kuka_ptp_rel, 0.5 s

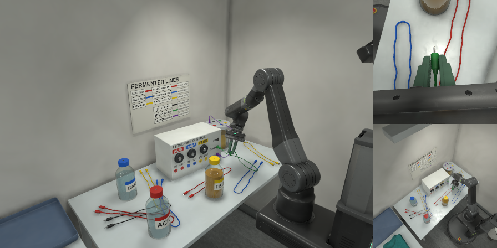R joints 20 39 83 27 77 -140, 488 -112 930, -9 50 -86, 95 31 8, 12. Torso joints 430. Base. Camera -231 879 1537, 70 -63 -33, -67 -74 -3

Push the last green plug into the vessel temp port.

PTP_REL {A1 1.56, A2 -2.00, A3 -5.45, A4 -7.60, A5 0.10, A6 -1.43}
GRIP(0.3)
